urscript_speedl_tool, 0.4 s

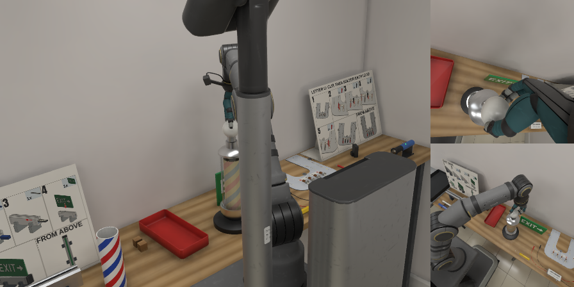R 19 497 1311, 2 88 -48, -3 48 88, 43, tips 14 11 104, 18 67 105, 3 66 105. Base. Camera 831, -2 39 92, 100 6 0

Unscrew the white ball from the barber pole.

speedl(in_tool([0.008, -0.005, 0.003, 0.00, -1.08, -1.94]), a=5)
rq_move(166)
set_thumb([-0.002, -0.009, 0.005])
set_index([0.001, 0.006, 0.003])
set_middle([0.001, 0.004, 0.001])
set_base([0.000, 0.000, 0.000])
